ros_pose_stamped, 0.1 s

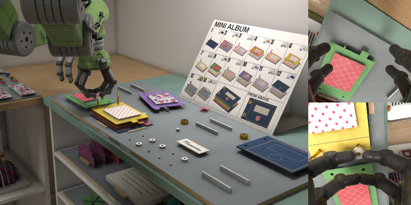R 369 192 868, 0 0 -100, -99 14 0, 9, tips 18 -13 131, 18 11 131, -18 6 129, -18 -6 129. L 403 397 888, 0 0 -100, 89 46 0, 85, tips 18 51 147, 18 -51 147, -18 -51 147, -18 51 147. Base. Camera -225 -936 1277, 55 77 -32, 81 -58 1
right_pose: {position: {x: 0.3692, y: 0.1923, z: 0.8677}, orientation: {x: -0.655, y: 0.756, z: 0.000, w: 0.000}}
right_gripper: {position: 0.0088}
right_thumb: {thumb_x: 0.0184, thumb_y: -0.0133, thumb_z: 0.1308}
right_index: {index_x: 0.0184, index_y: 0.0115, index_z: 0.1311}
right_middle: {middle_x: -0.0184, middle_y: 0.0058, middle_z: 0.1293}
right_ring: {ring_x: -0.0184, ring_y: -0.0062, ring_z: 0.1292}
left_pose: {position: {x: 0.4031, y: 0.3968, z: 0.8876}, orientation: {x: -0.520, y: -0.854, z: 0.000, w: 0.002}}
left_gripper: {position: 0.0854}
left_thumb: {thumb_x: 0.0184, thumb_y: 0.0507, thumb_z: 0.1466}
left_index: {index_x: 0.0184, index_y: -0.0507, index_z: 0.1466}
left_middle: {middle_x: -0.0184, middle_y: -0.0512, middle_z: 0.1469}
left_ring: {ring_x: -0.0184, ring_y: 0.0512, ring_z: 0.1470}
base: {forward: 0.0000, left: 0.0000, turn_left: 0.000}

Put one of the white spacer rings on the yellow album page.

right_pose: {position: {x: 0.3689, y: 0.1916, z: 0.8590}, orientation: {x: -0.655, y: 0.756, z: 0.001, w: 0.001}}
right_gripper: {position: 0.0000}
right_thumb: {thumb_x: 0.0184, thumb_y: -0.0083, thumb_z: 0.1276}
right_index: {index_x: 0.0184, index_y: 0.0035, index_z: 0.1269}
right_middle: {middle_x: -0.0184, middle_y: 0.0020, middle_z: 0.1267}
right_ring: {ring_x: -0.0184, ring_y: -0.0021, ring_z: 0.1269}
left_pose: {position: {x: 0.4032, y: 0.3970, z: 0.8875}, orientation: {x: -0.520, y: -0.854, z: 0.000, w: 0.002}}
left_gripper: {position: 0.0857}
left_thumb: {thumb_x: 0.0184, thumb_y: 0.0509, thumb_z: 0.1466}
left_index: {index_x: 0.0184, index_y: -0.0516, index_z: 0.1464}
left_middle: {middle_x: -0.0184, middle_y: -0.0517, middle_z: 0.1467}
left_ring: {ring_x: -0.0184, ring_y: 0.0515, ring_z: 0.1470}
base: {forward: 0.0000, left: 0.0001, turn_left: 0.000}
